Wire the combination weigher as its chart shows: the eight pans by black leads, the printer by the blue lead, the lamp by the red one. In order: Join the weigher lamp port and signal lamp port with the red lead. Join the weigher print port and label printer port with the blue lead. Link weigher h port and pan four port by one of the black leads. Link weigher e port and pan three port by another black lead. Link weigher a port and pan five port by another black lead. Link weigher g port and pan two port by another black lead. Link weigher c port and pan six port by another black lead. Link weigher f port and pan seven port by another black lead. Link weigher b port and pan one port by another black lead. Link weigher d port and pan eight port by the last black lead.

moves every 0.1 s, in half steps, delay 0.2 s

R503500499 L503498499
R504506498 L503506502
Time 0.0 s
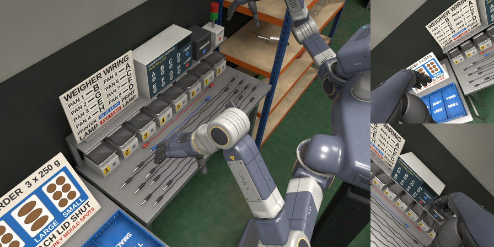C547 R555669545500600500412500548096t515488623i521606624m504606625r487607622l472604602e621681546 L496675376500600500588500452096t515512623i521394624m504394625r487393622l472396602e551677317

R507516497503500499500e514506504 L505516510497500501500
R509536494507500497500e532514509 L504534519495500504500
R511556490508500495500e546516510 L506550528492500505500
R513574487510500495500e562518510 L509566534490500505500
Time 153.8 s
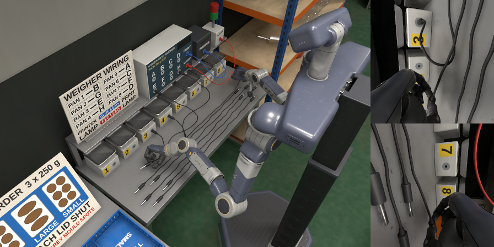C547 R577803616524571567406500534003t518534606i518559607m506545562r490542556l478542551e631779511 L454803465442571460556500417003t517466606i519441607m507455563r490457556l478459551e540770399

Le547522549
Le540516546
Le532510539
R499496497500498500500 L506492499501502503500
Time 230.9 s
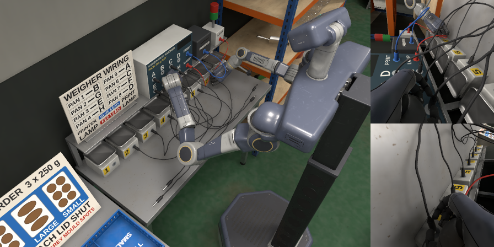C547 R539803613456574551443520420010t517529607i518565608m507543574r490541564l479539559e633754562 L476755544447575540439499421010t517471607i517436608m507456565r490458558l478459552e504748438

R523502482506504506500r500499501 L516502482504500505500r500500504l500500502
R520498484505504508500 L516500482504500505500m500500503r500500502e506512480
R511498490 L509500489502502504500r500500502l500500502
R503500495502500501500 Ll500500502
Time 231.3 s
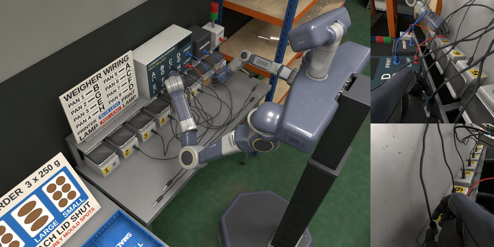C547 R542803611454571554441521422009t518530607i518564608m507543574r490540565l479539559e638758558 L478755542445572542439500421010t517471607i517435608m507456573r490459564l479461557e506751435

L500500500500500500500
hold
L502498497
Rt500504500i501496500 Lt500496500i501505500m500500501
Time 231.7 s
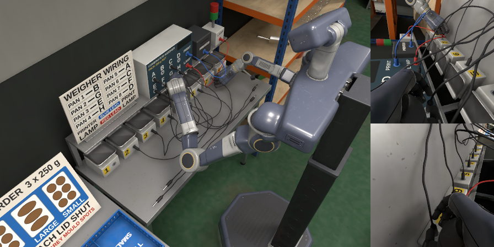C547 R543803610453569555440521423009t518530607i518564608m507543574r490540566l479539559e640760555 L479755541445571543438500421010t517471607i517435608m507456573r490459566l478461559e506752434

Rt500505499i501495500 Lt500495500i501506500
R501498498i501495500
Ri500495500 Li500504500
Rt500501500i500497500 Lt500499500
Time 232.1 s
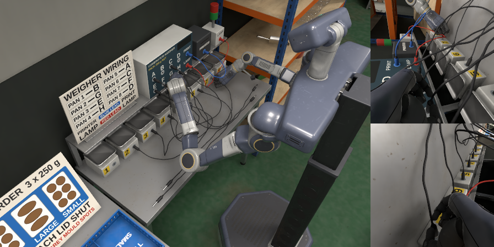C547 R543803610453569555440521423005t518533607i518561608m507543574r490540566l479539559e640760555 L479755541445571543438500421005t517468607i518439609m507456574r490459566l478461559e506752433

Rt500501500 Lt500498500
Rt500502500 Lt500497499i500501499
Rt500501499i500496498m500500499 Lt501499498i501504497m499500499
Rt500501500i500499500m500501500 Lt501495497i502507496m500500497r500500497l501500498
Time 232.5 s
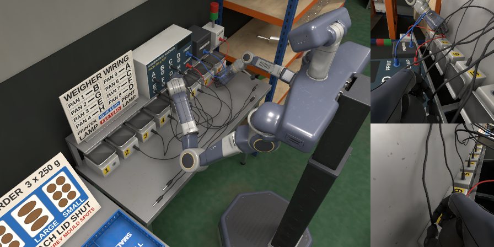C547 R543803610453569555440521423000t518535606i518557608m507543574r490540566l479539559e640760555 L479755541445571543438500421001t517465607i518443609m507456574r490459566l478461559e506752434

R497498501t500502499i500496499m500500499 L496498502t501492495i502511494
R492496505t501506497i501494497m500500497r500500497l501500497 L491498504t500494497i501508496m500500497r500500497l501500497
R489496507t500503499i500496498 L485496505t500496498i501506497m500500497r500500497
R487496509i501496498m500500497r500500497 L481496507i501506498m500500497l500500498
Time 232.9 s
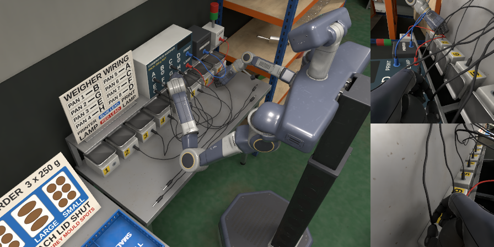C547 R543803610453569555440521423000t518537606i519556608m507543574r490540566l479539559e640760556 L479756541445571543438500421000t518463605i519446607m507456572r490459564l479461558e506752434

R485496512m500500497r500500497l500500498 L478498510t500497500i501505499m500500497r500500497l500500498
R484496514m500500497l500500498 L476496511t500498500i501504499m500500497r500500497l500499498
R482496514t499504499m500500497r500500497l501501498 L476496511t499498501m500500497l500499498
R479498518t499505498i500495498m500500497r500500497l501501498 L473496514t499499501i500502500m500500497r500499498l500499498
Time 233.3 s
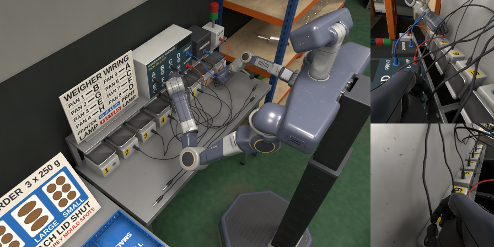C547 R542803611453570555440521423000t519537605i519555607m507543570r490540562l479539556e638759557 L478756542445571543438500422000t519462604i519447606m507456568r490460561l479461555e505751435

R482496517m500500497l500501498 L471496512i499501501m500499498
R487496518m500500497r500501498l500500498 L474496507m500499500r499499500
Ri501495498m500501498l500501498 L478494505t498499500m500500502l500500501
R488494511t499506498i501494498m500501498r500501498 L481492504r500500502
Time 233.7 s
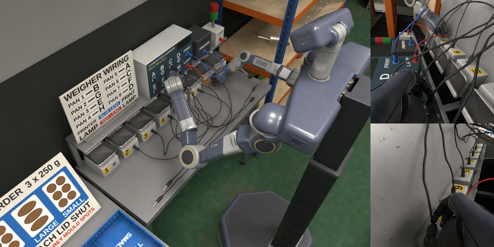C547 R540803613453569555440520423000t519537605i519555607m507543566r490540559l479540553e635757559 L476756544445571544438500422000t519463605i520447606m507456565r490459558l479459552e505750437

Rt499507497i501492497m500501499r499501499l500501499 L482492505t499499500i500500502m500500502l500500502
R486496510r499501499 L482494505t499499500m500500502r500500502
R488498511r499501499 L482496503m500500502l501501502
R490498512t499508497r500502499 Lt499499500m500500502r500500502
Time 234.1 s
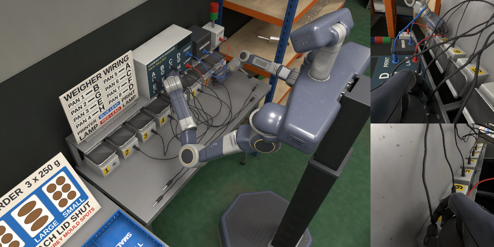C547 R539803613453570554440520422000t519537605i519556606m507544563r490541557l479541551e635757559 L476756545445571543438500422000t519464606i520448605m507456566r490459559l478459554e504749437

R495496508l500501500 L487496499i499499502m500500502
R501496503 L494494494l500500501
R504496498 L499494490m500500502r500500501l500500501
R508494495 L502494489t499500500l500500501
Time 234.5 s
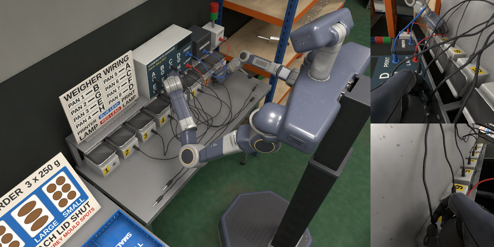C547 R539803613453569555440520423000t519537605i519556607m507545563r490543556l478542551e635758559 L476756545445571544438500422000t519465606i520448605m507456569r490459562l479460556e505750437

Rt500504498i501497498m500500502r500499502l501499501 L504494490t500501500i500498501m500500502r500501502l500500501
R503494495t500497500i500504499m500499507r500499504l501498505 L503494492t500504501i499494501m500500502r500500502l500500502
Rt500492501i499508500m500498508r500497507 Lt500506502i499491500m499500502r500500502l500501503
Rt500491502i499508500m499500506r500498507 Lt500505501i499492500m499500502r500500502l500500502
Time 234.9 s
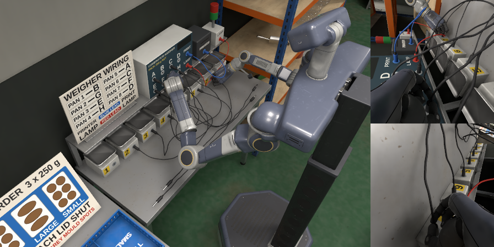C547 R540803613453569555440521423000t518538605i519555608m507545563r490543556l478542551e636758558 L476756544444571543438500421000t518465606i519445608m507456571r490459563l479460557e505750436

R502498497m499500505r500499505 Lt500503499m500500502
Rt500498500r500500502l500500502 Lt500501499l501500500
Rm500500502r500500502
hold
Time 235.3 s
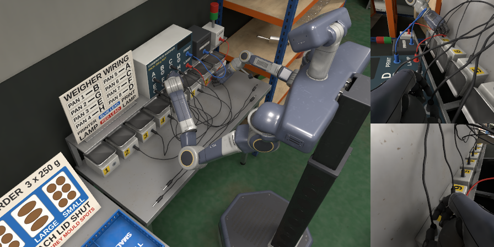C547 R540802612453569555440521423009t518530607i518564608m506543572r490540564l479540556e637759557 L476755543444571543438500421009t518470607i518436608m506456574r490459565l478461559e505750435

R501492494l500500501e504494505 L503492495
R506482490 L508482491
R513470487l500499501 L512472484
R521462482 L518466476
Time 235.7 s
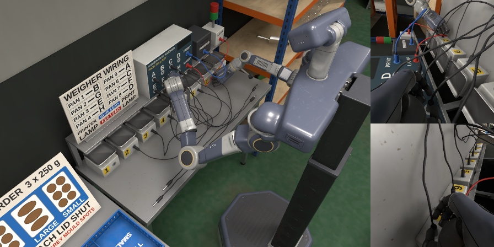C547 R541802612453569555440521423009t518530606i518564608m506543574r490540566l479540558e638758558 L477755543445571543438500421010t518470607i518435608m506456574r490459566l479461559e505750435

R534458479 L521460463
R541458476l501500501 L523458456
R536464480 L520466461
R526472485 L515478472
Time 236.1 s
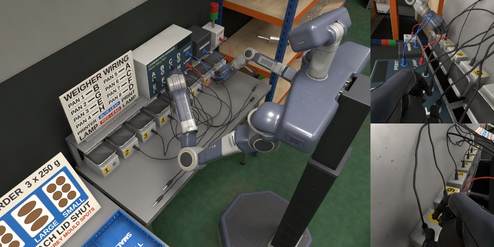C547 R545795609453569555440521423009t518530606i518564608m506543574r490540566l478539559e643759556 L480748538444571544438500421010t518470607i518435608m506456574r490459566l479461559e504750433

R513486491 L508490486
L503496495
hold
R501498498
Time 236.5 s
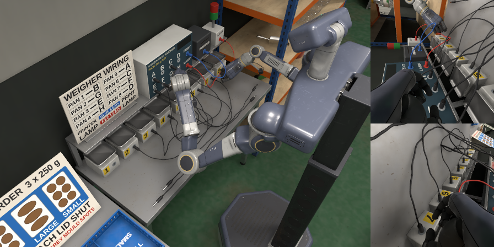C547 R551789606453569555440521423009t518530606i518564608m506543574r490540566l479539560e647760553 L483743532444571544438500421010t518470607i518435608m506456574r490459566l479461559e504750430

R504496498 L502498497
R508494495500504500500 L508494491500498500500
R514494492499508502500t500499500i500501500 L518488483t500501500
R525490487501512503500e518510478 L532480468500496500500
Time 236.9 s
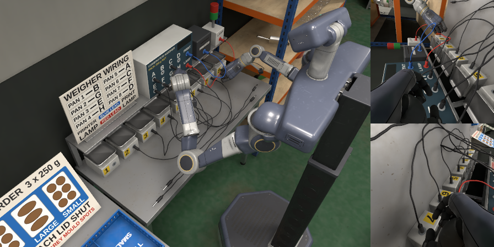C547 R551789606453569555440521423009t518530606i518564608m506543574r490540566l479539560e648760553 L483742532445571543438500421010t518470607i518435608m506456574r490459566l479461559e504750430

R532484482501518503500t500498500e525514468 L544472457500492500500t500502500i500498500
R541478481500524504500 L552466443500490500500
R548476480500526504500i499501500 L555464435500488500500e499498478
R549478479498526503500 L541472431500486500500e500498474
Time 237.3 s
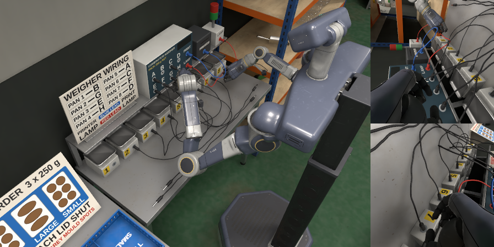C547 R556787604458568559432519429011t518529606i518565608m506543574r490540566l479539560e652762548 L490738526443571541441500419011t518471607i518435608m506456574r490459566l479461559e504751428

R546484479498528503500t499499500i499501500 L524484428500484500500
R540490485500528504500i500501500 L499500422498480499500
R535496489500526504500 L478514418498476499500
R530502493498528503500e471530437 L465520417500474500500
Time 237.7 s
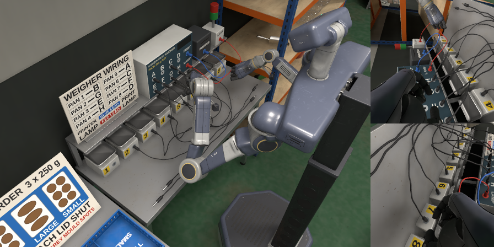C547 R567783600468568566418516444012t518528606i517566608m506543574r490540566l479539560e655768534 L499733511439570536450500413012t518472607i518433608m506456574r490459566l479461559e505752422

R529506495498528503500e448532432 L463526416500474500500
R530506497500528504500e436530429 L464534418498476499500
R529506499500528504500e428522431 L470544424498476499500
R532506499498528503500e421514434 L475556430499476502500
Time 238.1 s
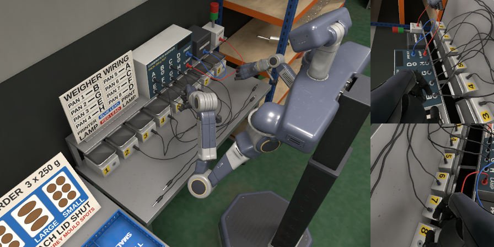C547 R575783599480568571408513462013t517527606i517567608m506543574r490540566l479539560e648775519 L492737492433571524467501406012t518472607i518433608m506456574r490459566l479461559e515760411

R533506497498528503500 L485564434499478502500
R532508499501526503500 L493570439498480499500
R531508500501526503500e446498454 L497574444498480499500
R527506498498526503500e461494464 L497568448500480500500
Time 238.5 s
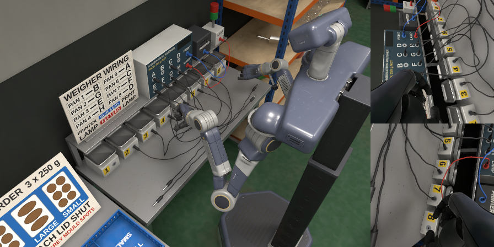C547 R582784598493568573402509483013t517527606i517567608m506543574r490540566l479539560e631778504 L486749476430571512484500401013t518472607i518433608m506456574r490459566l479461559e538772406

R525506497498524503500e471492468 L496560453500482500500
R527506498500522504500e474492470 L495564452499484502500
R527506498500524504500e480494471 L495574447497482501500
R528508501500528504500e485492474 L493580446498480499500
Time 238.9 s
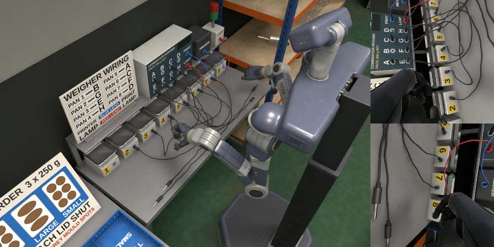C547 R588786598506568573400506502013t517527606i517567608m506543574r490540566l479539560e621777495 L485764464429571502499501400013t518472607i518433608m506456574r490459566l479461559e571778427

R524514503500528504500e490492475 L490580449498480499500
R520524506500528504500e492494479 L485578453500480500500
R515538510498528503500e497496482 L481578462500482500500
R509544513499526502500e499496487 L479574473500484500500
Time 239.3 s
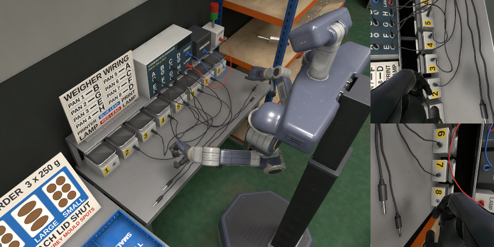C547 R594788599517569570402503521013t517527606i517567608m506543574r490540566l479539560e618776489 L483781453430571491513500401013t518472607i518433608m506456574r490459566l479461559e587771447

R503546511501522503500e495496490 L479564480500486500500
R500540507501518503500e493496493 L485552483499488502500
R501528506501512503500e493498496 L490536486497492501500e501502494
R501516503501506503500 L495520492500496500500e501504487
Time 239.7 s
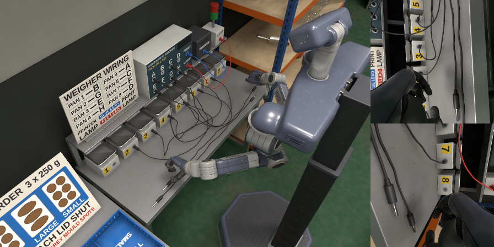C547 R597798601529570565408501540013t517527606i517567608m506543574r490540566l479539560e617775486 L478797446432571483525501403013t518472607i518433608m506456574r490459566l479461559e588769451

L498506496
hold
hold
hold
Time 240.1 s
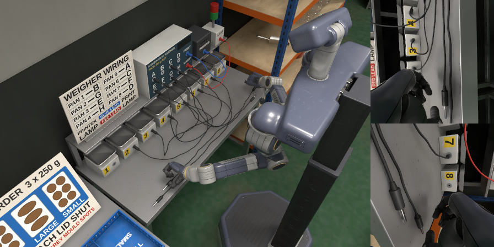C547 R597802602532571563411499545013t517527606i517567608m506543574r490540566l479539560e616774485 L476803444432571480529500404013t518472607i518433608m506456574r490459566l479461559e588770450

hold
hold
L502498501
hold
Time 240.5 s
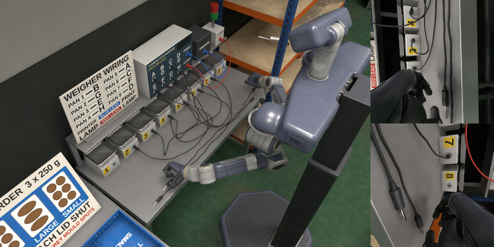C547 R597802602532571563411499545013t517527606i517567608m506543574r490540566l479539560e616774485 L476803444432571480529500404013t518472607i518433608m506456574r490459566l479461559e588770450

hold
hold
R501508498500498500500 L501506498
R500516500500496500500 L502516501
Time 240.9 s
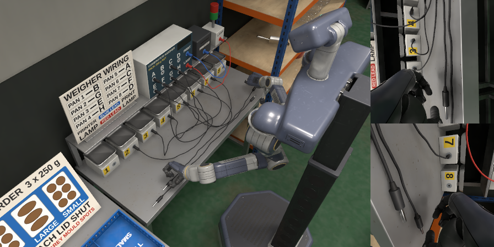C547 R597802602532571563411499545013t517527606i517567608m506543574r490540566l479539560e616774485 L476803444432571480529500404013t518472607i518433608m506456574r490459566l479461559e588770450

R500524500500492500500 L503524502500498500500
R498528499500492500500i500499500 L502530504500496500500
R499522497500494500500 L499524509500488500500
R499512497 L494514513500480500500i500501500
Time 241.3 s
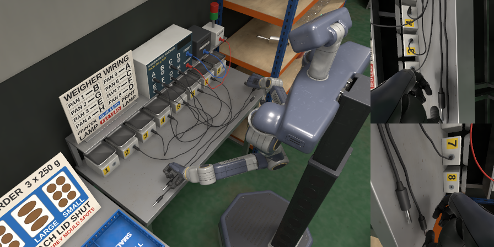C547 R596806602529571564409500542013t517527606i517567608m506543574r490540566l479539560e617775485 L476806444433571479529500404013t518472607i518433608m506456574r490459566l479461559e589769450

R501504498500502500500t500501500 L489506517500474500500
R499502497t501500500 L487502518500472500500t500499499i500501499e506486525
R500504496500502500500t500503500i500497499r500500499l500500499 L489500514500474500500t500499500e505490518
R500506496500502500500t500501500i500499500l500499500 L493504512500480500500e503492514
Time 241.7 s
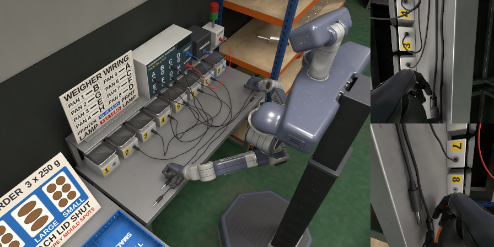C547 R596809602528571565409500540013t517527606i517566608m506543574r490540566l479539560e617775485 L475810447436571470542500409012t518473607i518434608m506456574r490459566l479461559e590767454

R502508497t500503499i500497499l500500499 L496506507499488502500e501498503
R501508498t500500501i500500501l500500501 L499506502e503504492
L500506500
Ri500501501r500500501 Lt501497499i500502499m500500499
